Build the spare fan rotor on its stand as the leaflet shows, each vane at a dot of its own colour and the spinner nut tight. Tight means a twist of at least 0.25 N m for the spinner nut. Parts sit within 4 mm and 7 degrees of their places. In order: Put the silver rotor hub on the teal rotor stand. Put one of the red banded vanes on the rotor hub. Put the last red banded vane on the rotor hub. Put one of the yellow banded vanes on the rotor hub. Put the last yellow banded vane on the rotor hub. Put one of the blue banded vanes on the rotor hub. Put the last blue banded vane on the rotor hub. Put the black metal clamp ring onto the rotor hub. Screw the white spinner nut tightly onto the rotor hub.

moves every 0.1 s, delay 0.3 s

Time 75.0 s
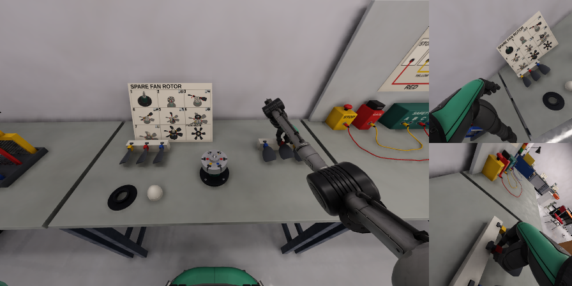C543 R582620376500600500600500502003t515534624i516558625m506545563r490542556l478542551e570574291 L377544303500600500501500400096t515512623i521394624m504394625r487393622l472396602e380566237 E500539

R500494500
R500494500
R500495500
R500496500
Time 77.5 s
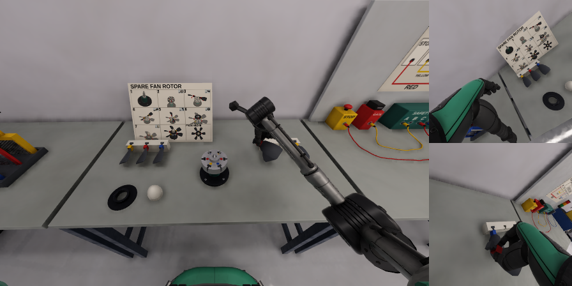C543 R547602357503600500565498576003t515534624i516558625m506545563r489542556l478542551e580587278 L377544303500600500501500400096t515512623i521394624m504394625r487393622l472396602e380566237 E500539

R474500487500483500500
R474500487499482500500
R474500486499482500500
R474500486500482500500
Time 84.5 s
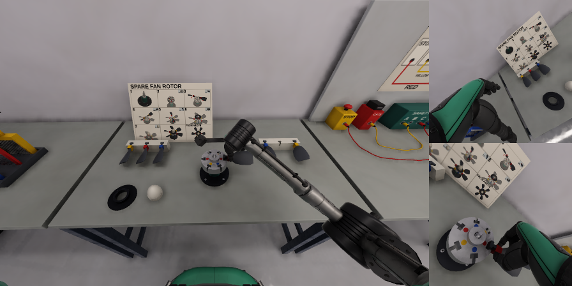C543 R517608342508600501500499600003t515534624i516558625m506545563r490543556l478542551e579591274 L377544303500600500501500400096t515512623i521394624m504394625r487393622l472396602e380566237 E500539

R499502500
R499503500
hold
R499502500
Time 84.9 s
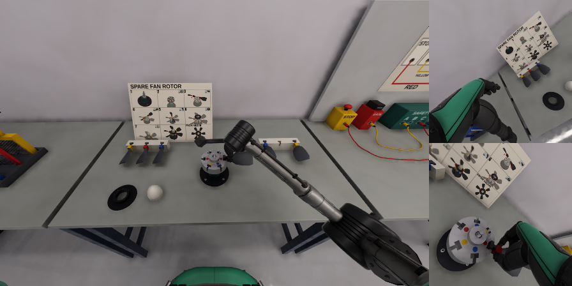C543 R517608342508600501500499600003t515534624i516558625m506545563r490543556l478542551e579591273 L377544303500600500501500400096t515512623i521394624m504394625r487393622l472396602e380566237 E500539

R499502500
R499503499
hold
R499502500
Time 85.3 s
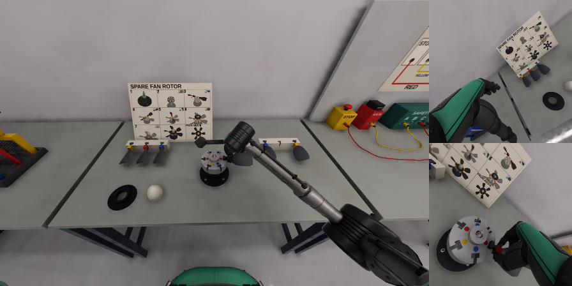C543 R517609342508600501500499600003t515534624i516558625m506545563r490543556l478542551e579591273 L377544303500600500501500400096t515512623i521394624m504394625r487393622l472396602e380566237 E500539

R500502500
R500502500
R499502500
R499502500
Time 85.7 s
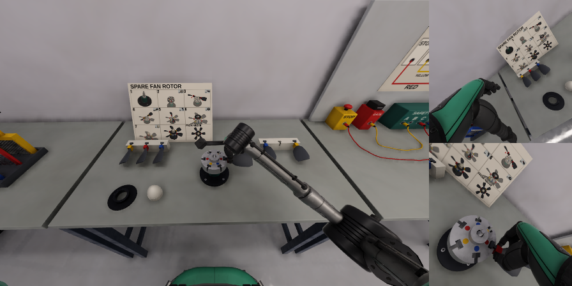C543 R517610342508600501500499600003t515534624i516558625m506545563r490543556l478542551e579591273 L377544303500600500501500400096t515512623i521394624m504394625r487393622l472396602e380566237 E500539

R500502499
R500502499
R499502500
hold
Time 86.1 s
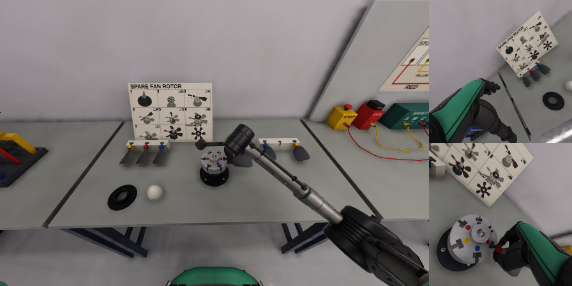C543 R517611342508600501500499600003t515534624i516558625m506545563r490543556l478542551e580592272 L377544303500600500501500400096t515512623i521394624m504394625r487393622l472396602e380566237 E500539

hold
hold
Rt504534484
hold
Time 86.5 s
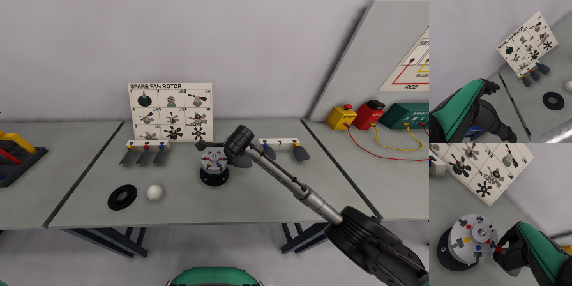C543 R517612342508600501500499600003t515534624i516558625m506545563r490543556l478542551e580592272 L377544303500600500501500400096t515512623i521394624m504394625r487393622l472396602e380566237 E500539

R500500500
R500501500
hold
R500501499
hold
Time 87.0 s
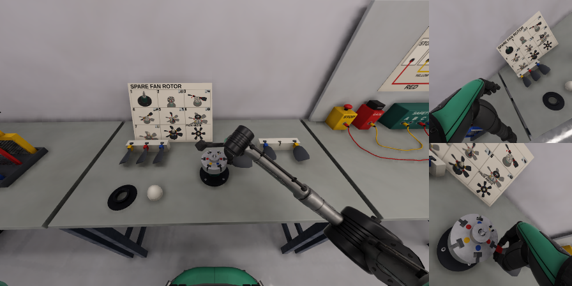C543 R517612342508600501500499600003t515534624i516558625m506545563r490543556l478542551e580592272 L377544303500600500501500400096t515512623i521394624m504394625r487393622l472396602e380566237 E500539

R500502499
hold
R499502500
R499502500
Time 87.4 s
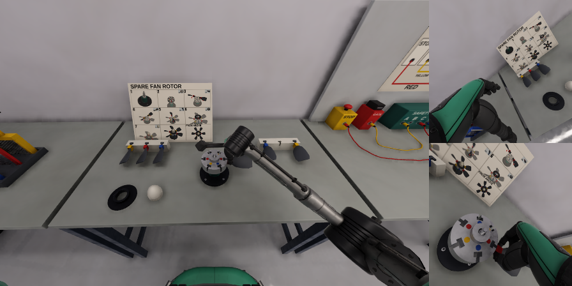C543 R517612342508600501500499600003t515534624i516558625m506545563r490543556l478542551e580592272 L377544303500600500501500400096t515512623i521394624m504394625r487393622l472396602e380566237 E500539

R500500500
hold
hold
hold
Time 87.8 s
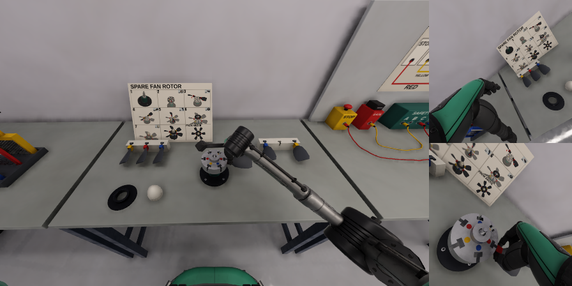C543 R517613342508600501500499600003t515534624i516558625m506545563r490543556l478542551e580592272 L377544303500600500501500400096t515512623i521394624m504394625r487393622l472396602e380566237 E500539

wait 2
Rt504530487i506470485
R499501499t502515495i503486495
Rt500499500i500501500
hold
Rt500498500i499501500
R500500500t500498500i499501500
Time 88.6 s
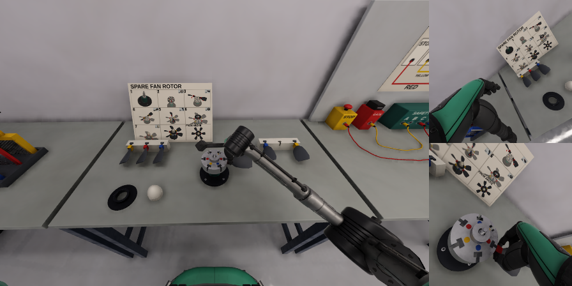C543 R517612342508600501500499600004t515534624i516559626m506545563r490543556l478542551e580592272 L377544303500600500501500400096t515512623i521394624m504394625r487393622l472396602e380566237 E500539

Rt500496500i499503500
Rt500492500i499509499m500498504r500498503l501498503
Rt501492500i500509499m500497505r500497504l500499503
Ri500506500m500499505r500499505l500499504
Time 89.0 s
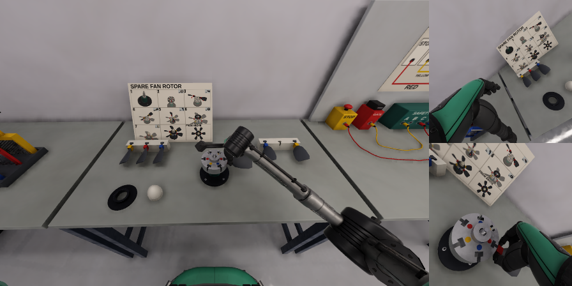C543 R517613342508600501500500600008t515531624i515562626m506545563r490543556l478542551e580592271 L377544303500600500501500400096t515512623i521394624m504394625r487393622l472396602e381566237 E500539

Rt500498500m500500503r500500503l500499502
Rm500500506r500500502l501498504
Rr500500502
Rm500500505r500500502l501499504
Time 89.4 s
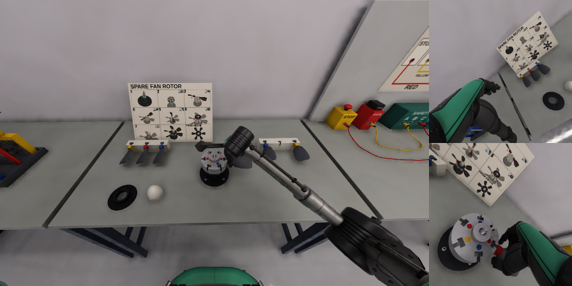C543 R517613342508600501500499600019t515523624i515571625m506543568r490541561l478541555e580592272 L377544303500600500501500400096t515512623i521394624m504394625r487393622l472396602e380566237 E500539

Rr500500502l501500502
Rm500501501r500500502
Rr500500502
hold
R500494500
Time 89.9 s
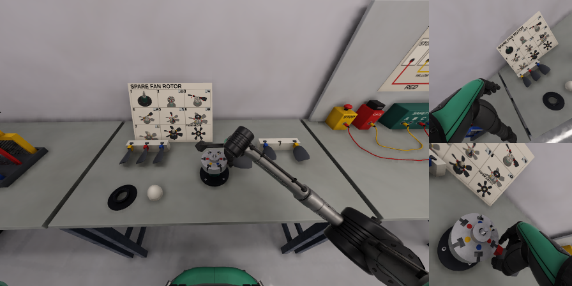C543 R517613342508600501500499600019t515523624i515571626m506543573r490541563l479539559e580592272 L377544303500600500501500400096t515512623i521394624m504394625r487393622l472396602e380566237 E500539

R500485500
R503478502500501500500
R509476504500503500500
R518480507500508500500
R525487510500514500500
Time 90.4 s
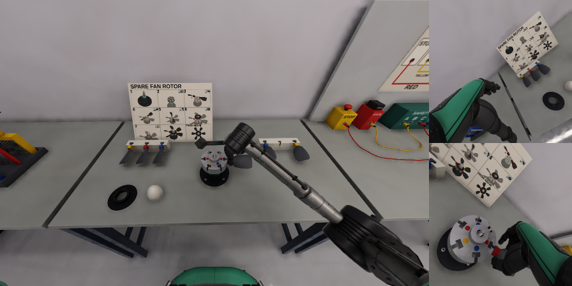C543 R517610342508600501500499600019t515523624i515571626m506543574r490541565l479539559e580591272 L377544303500600500501500400096t515512623i521394624m504394625r487393622l472396602e380566237 E500539

R532494513500519501500
R535499514501520501500
R537501514501520501500
R538500514501519500500
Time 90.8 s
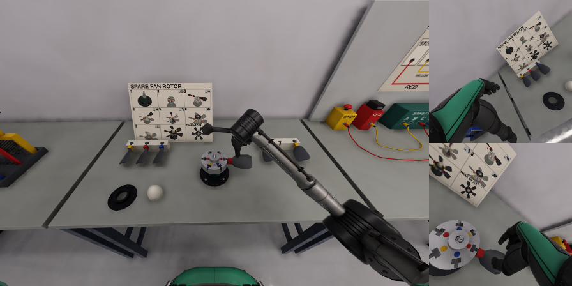C543 R525602345508600500514499599019t515523624i515571626m506543574r490541565l479539559e580589275 L377544303500600500501500400096t515512623i521394624m504394625r487393622l472396602e380566237 E500539

R538500514501519500500
R537500513501519500500e507495502
R537501513501520501500e506495502
R537501514501519501500e504495503
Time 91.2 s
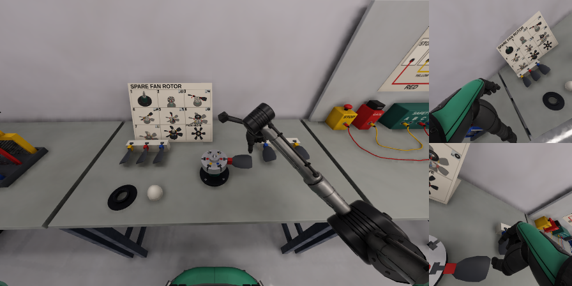C543 R541602351506600499541499591019t515523624i515571626m506543574r490541565l479539559e582589274 L377544303500600500501500400096t515512623i521394624m504394625r487393622l472396602e380566237 E500539

R537501514501519501500e502495504
R537500514501519500500e502494505
R537500514501520500500
R537500514501520501500
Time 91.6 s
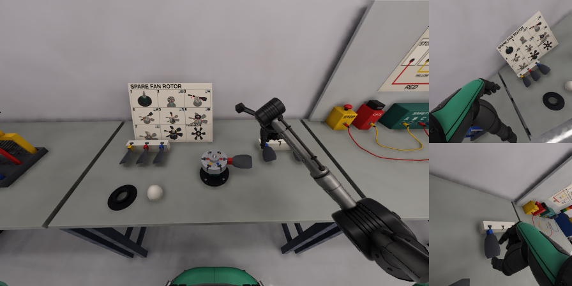C543 R556603357504600498565499576019t515523624i515571626m506543574r490541565l479539559e584587275 L377544303500600500501500400096t515512623i521394624m504394625r487393622l472396602e380566237 E500539

R537501514501519501500
R537501514501519500500
R537503514501519500500
R535505513501519501500
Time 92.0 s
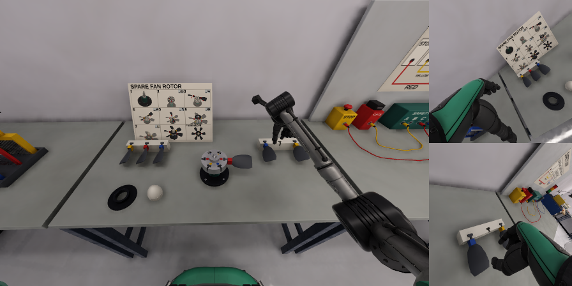C543 R571603363502600499584499555019t515523624i515571626m506543574r490541565l479539559e584584278 L377544303500600500501500400096t515512623i521394624m504394625r487393622l472396602e381566237 E500539

R534509513501518500500
R532515513501516500500
R531521512501515499500
R529525512501514499500
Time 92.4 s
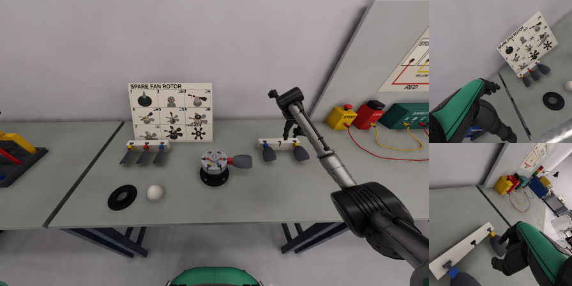C543 R585605369500600499595500530019t515523624i515571626m506543574r490541565l479539559e583580282 L377544303500600500501500400096t515512623i521394624m504394625r487393622l472396602e381566237 E500539

R523523510500512499500
R518518508500509500500
R510511505501505500500
hold
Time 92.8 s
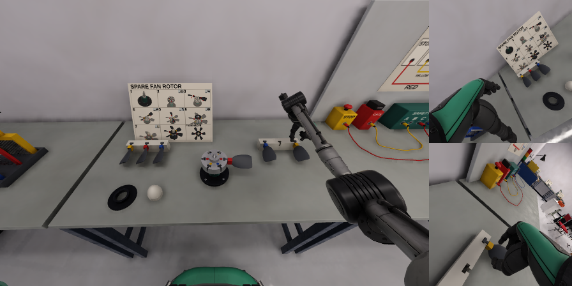C543 R598614374500600499600500509019t515523624i515571626m506543574r490541565l479539559e580575287 L377544303500600500501500400096t515512623i521394624m504394625r487393622l472396602e380566237 E500539

hold
hold
hold
hold
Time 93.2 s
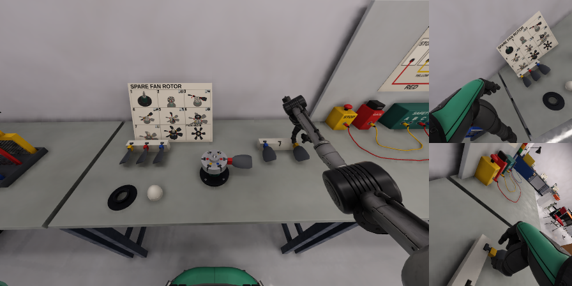C543 R601618376500600500600500503019t515523624i515571626m506543574r490541565l479539559e578572290 L377544303500600500501500400096t515512623i521394624m504394625r487393622l472396602e380566237 E500539

Lm500503500
Li498500500m500520498r500513502l500503502
R501500500500501500500 Li496500500m500547483r501546492l502524507
Li495500500m502556459r502561468l506556494
R500499500 Lm502539454r502549450l507561465
Li498500500m502515467r501520456l504538454
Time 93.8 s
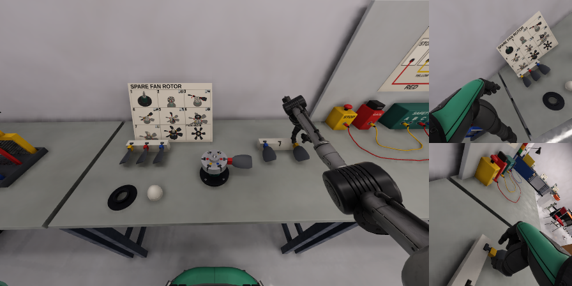C543 R601618376500600500600500503019t515523624i515571626m506543574r490541565l479539559e578572290 L377544303500600500501500400096t515512623i521394624m504400625r487396622l472396603e380566237 E500539

Lr501504476l501510465
Ll500499488
Lt500499500i500501500r501500496l501499495
L502504504500497500500t500494501i500507501r500500498l501499497e499500496
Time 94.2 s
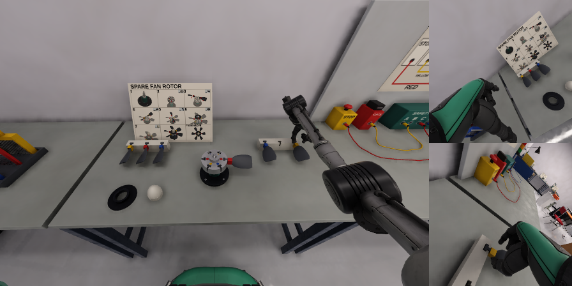C543 R601617376500600500600500502019t515523624i515571626m506543574r490541565l479539559e578572290 L377544303500600500501500400071t515512623i516396624m506456578r490460576l479462575e381566237 E500539

L506509509500494500500t500488501i500511501e499500491
L510516516500489500500t500485501i500514501e498498486
L514520522500485500500t500487500i500514500e497496486
L516525525500483500500t500488500i500513500e498497493
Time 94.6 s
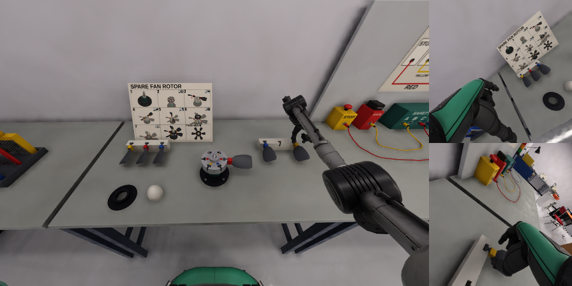C543 R601617376500600500600500502019t515523624i515571626m506543574r490541565l479539559e578572290 L377545304500600500503500400068t515510623i516398624m506456575r490459566l479461561e380566236 E500539

L517526526501482500500t500486500i500513500e498497497
R500500500 L517525526501481500500t500486500i500512500
L517525526500482500500t500489500i500510500
L517524526500482500500t500492500i500505500
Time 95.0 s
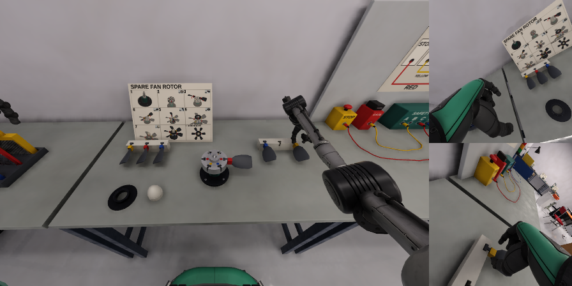C543 R601618376500600500600500502019t515523624i515571626m506543574r490541565l479539559e578572290 L381552311500600499519499402045t515495624i516413625m506456575r490460566l479461560e379564232 E500539

L518525526501482500500t500499500i500503500e493471509
L516522524501484500500t500498500i499502500e494468512
L512518520501487500500t500497499i500506499m500500499r500500499e497475514
L508516516501488500500t499500500i499500500m500501500r500500499e502496518
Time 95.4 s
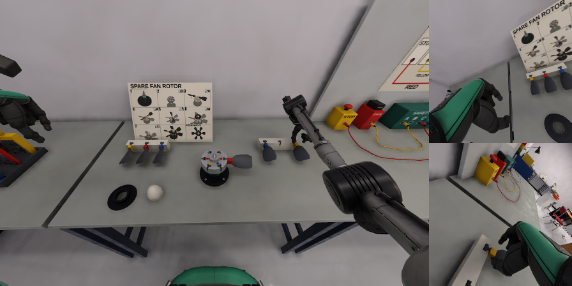C543 R601617376500600500600500502019t515523624i515571626m506543574r490541565l479539559e578572290 L389563323500600499546499411022t515479624i516428625m506456574r490460566l479461560e377558233 E500539

L509517517501487500500t500497500i500503500m500500499e509518528
L514521522500485500500t500500501i500498500m500500501r500500501e516532538
L517524526500483500500i500499500
L519526527500482500500t500501500
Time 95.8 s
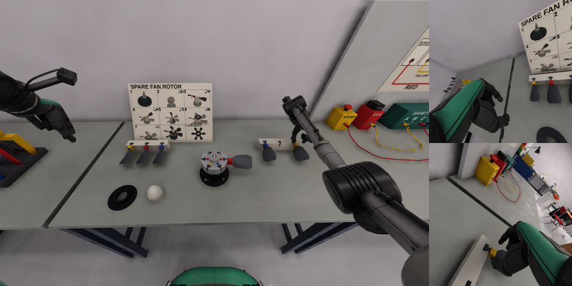C543 R601618376500600500600500502019t515523624i515571626m506543574r490541565l479539559e578572290 L394572331499600499564500423018t515476624i515432625m506457574r490460566l479461560e376549238 E500539

L518526527500482500500
L517525526501482501500
L516525526501482501500
L516525526500482501500
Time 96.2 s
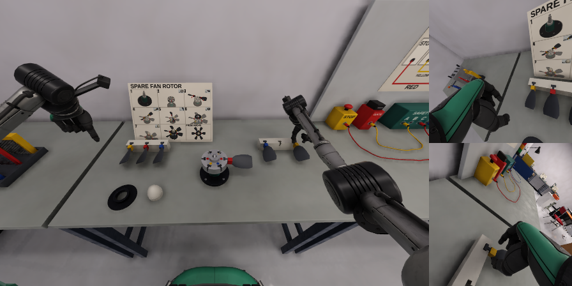C543 R601617376500600500600500502019t515523624i515571626m506543574r490541565l479539559e578572290 L400580340500600499578499437018t515476625i515430625m506457575r490460566l479461559e384562255 E500539

L517525526500482500500
L517525526501482500500
L516527525501482501500
L515528523500483501500
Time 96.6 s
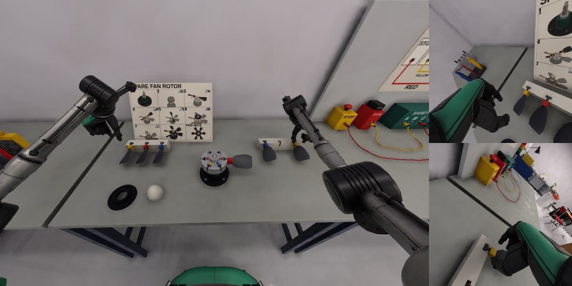C543 R601617376500600500600500502019t515523624i515571626m506543574r490541565l479539559e578572290 L407592353500600499593500462019t515477624i515430625m506457575r490460566l479461559e397569269 E500539

L513530521500485500500
L511533519501488500500
L508532515501491500500
L505526511501493500500
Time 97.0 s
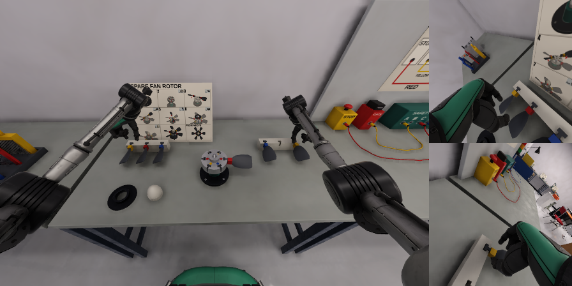C543 R601617376500600500600500502019t515523624i515571626m506543574r490541565l479539559e578572290 L414603363500600499599500487019t515477624i515430625m506457575r490460566l479461559e412572281 E500539

L503516507501496500500
L502508503
L500502500
L499500499500500500500
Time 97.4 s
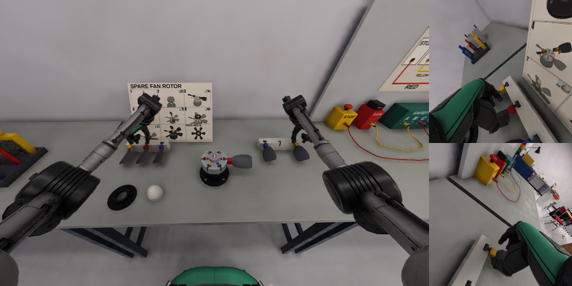C543 R601617376500600500600500502019t515523624i515571626m506543574r490541565l479539559e578572290 L418616370500600499600500502019t515477624i515430625m506457575r490460566l479461559e423572287 E500539

hold
hold
hold
L500501500
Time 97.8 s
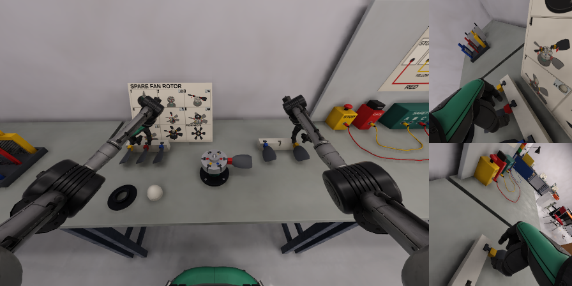C543 R601617376500600500600500502019t515523624i515571626m506543574r490541565l479539559e578572290 L418618371500600499600500503019t515477624i515430625m506457575r490460566l479461559e425572288 E500539

L500504500
L500505500
L500506500
L499505500
L499506500
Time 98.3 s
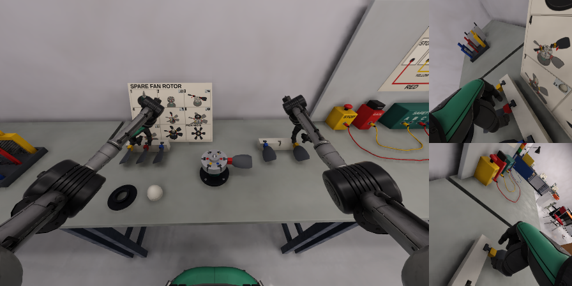C543 R601617376500600500600500502019t515523624i515571626m506543574r490541565l479539559e578572290 L418619371500600499600500503019t515477624i515430625m506457575r490460566l479461559e425572288 E500539

L500505500
L500505499
L500505499
L499506500
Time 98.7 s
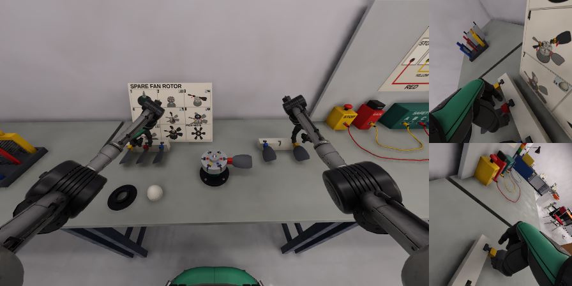C543 R601617376500600500600500502019t515523624i515571626m506543574r490541565l479539559e578572290 L418621371500600499600500503019t515477624i515430625m506457575r490460566l479461559e425572288 E500539

L500505500
L500503500
hold
hold
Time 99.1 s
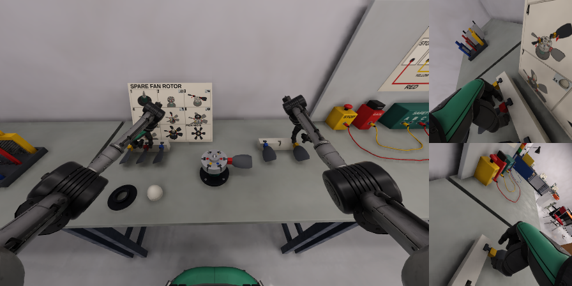C543 R601617376500600500600500502019t515523624i515571626m506543574r490541565l479539559e578572290 L418624371500600499600500503019t515477624i515430625m506457575r490460566l479461559e426573288 E500539

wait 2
Lt500496500i500503500
Lt500495500i500504500
Lt500495500i500504500
Lt500495500i500504500
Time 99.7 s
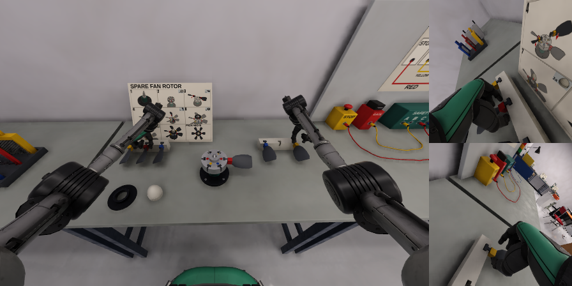C543 R601617376500600500600500502019t515523624i515571626m506543574r490541565l479539559e578572290 L418624371500600499600500503019t515477624i515430625m506457575r490460566l479461559e426573287 E500539

Lt500496500i500504500
Lt500496500i500504500
Lt500496500i500504500
Lt500496500i500505500
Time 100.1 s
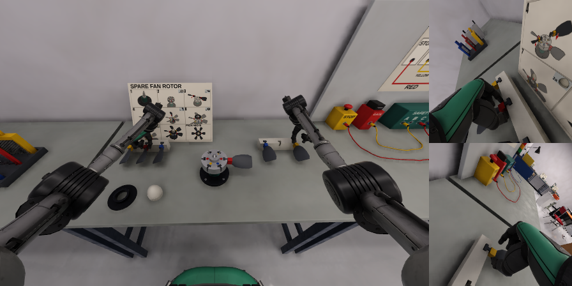C543 R601617376500600500600500502019t515523624i515571626m506543574r490541565l479539559e578572290 L418624371500600499600500503010t515471624i516434625m506457575r490460566l479461559e426573287 E500539

Lt500498500i500505500
Lt500498499i500502499
Lt501484495i502514495m500500498r500500498l500500499
Lt503472488i505526488m500500497r500500497l500500497
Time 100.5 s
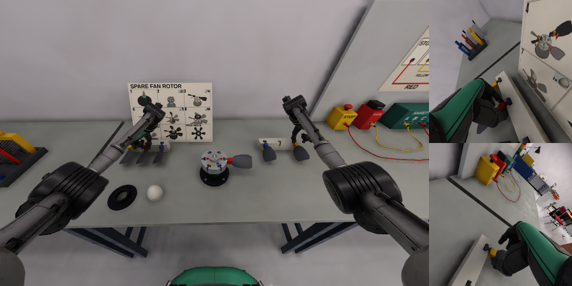C543 R601617376500600500600500502019t515523624i515571626m506543574r490541565l479539559e578572290 L418624371500600499600500503005t515467625i515439626m506457575r490460566l479461559e426573287 E500539

Lt504466484i506532484l501500497
Lm500500497r500500497
Li506532483m500500497r500500497l501499498
Lm500500497l500500498
Lm500500497r500500497l500500498
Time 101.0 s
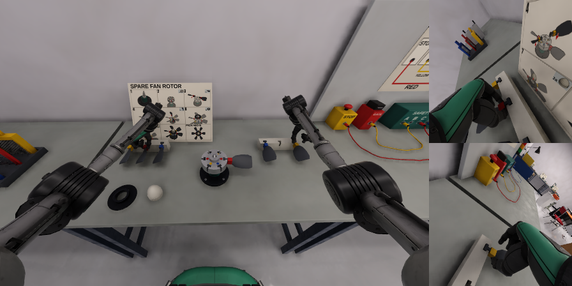C543 R601617376500600500600500502019t515523624i515571626m506543574r490541565l479539559e578572290 L418624371500600499600500503002t515465624i516440625m506456572r490460564l479461557e426573287 E500539

Lm500500497l500500498
L500498500m500500497r500499497l500499498
L500497500
L500495500m500500497r500499498l500499498
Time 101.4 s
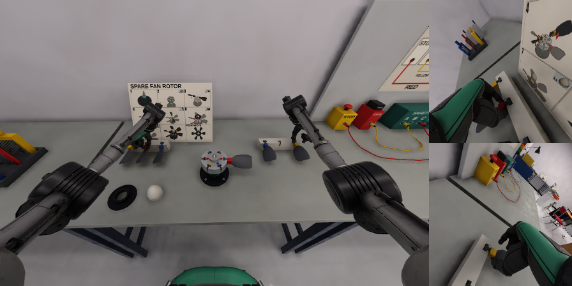C543 R601617376500600500600500502019t515523624i515571626m506543574r490541565l479539559e578572290 L418624371500600499600500503002t515465624i516440625m506456568r490460560l479460554e426573288 E500539

L500493500
L500492500m500499497r500499498
L500493500
L500493500e496496501
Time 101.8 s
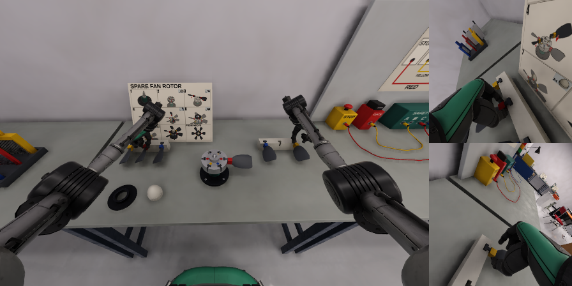C543 R601617376500600500600500502019t515523624i515571626m506543574r490541565l479539559e578572290 L418623371500600499600500503002t515465624i516440625m507456565r490459558l478459552e426573287 E500539

L500493500r499499499l500499499
L500493500
L500493500
L500494500
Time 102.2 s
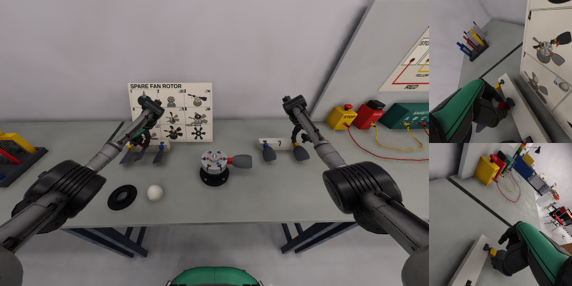C543 R601617376500600500600500502019t515523624i515571626m506543574r490541565l479539559e578572290 L418620371500600499600500503002t515465624i516440625m507455563r490458556l478459551e425572288 E500539

L500495500
hold
hold
hold
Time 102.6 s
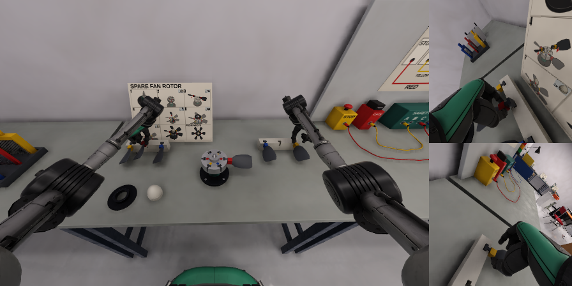C543 R601617376500600500600500502019t515523624i515571626m506543574r490541565l479539559e578572290 L418618371500600499600500503002t515465624i516440625m507455563r490458556l478458551e424571288 E500539

L505496497500503500500
L512492494500508500500
L519488491500513500500
L524486489500516500500t506468484r500499500
L527484488499518500500
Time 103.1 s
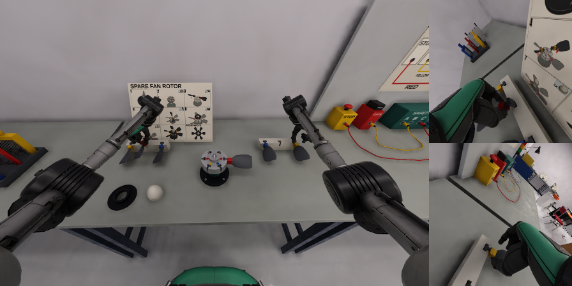C543 R601617376500600500600500502019t515523624i515571626m506543574r490541565l479539559e578572290 L418617371500600499600500502002t515465624i516440625m507455563r490458556l478458551e424571288 E500539

L528484487499518501500
L528485487499518501500
L528486487499518500500
L527487488499519500500e492499495
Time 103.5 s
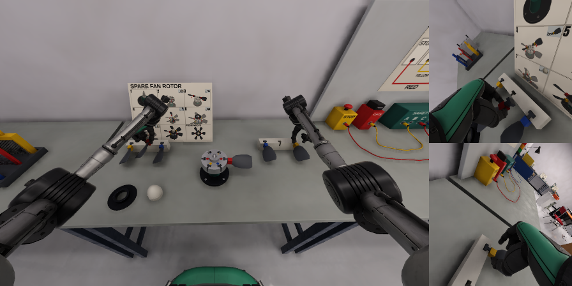C543 R601617376500600500600500502019t515523624i515571626m506543574r490541565l479539559e578572290 L428611367499600500598501480002t516464624i516440625m507455563r490457556l478458551e419574284 E500539

L527489488499519500500e492499496
L527490489500518500500e494500497
L527492488499518500500
L527493488499518500500
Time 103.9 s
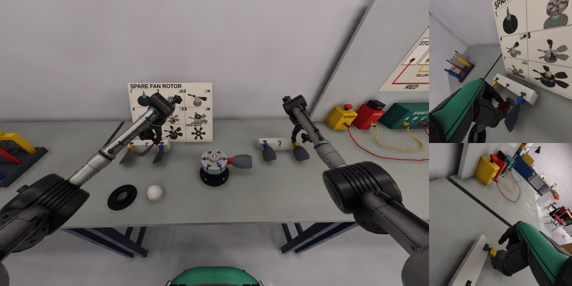C543 R601617376500600500600500502019t515523624i515571626m506543574r490541565l479539559e578572290 L438606362498600499591501459002t516464624i516440625m507455563r490457556l478458551e416576281 E500539

L527495488499518500500
L527497488500518500500
L527498488500519500500
L527499488499519500500
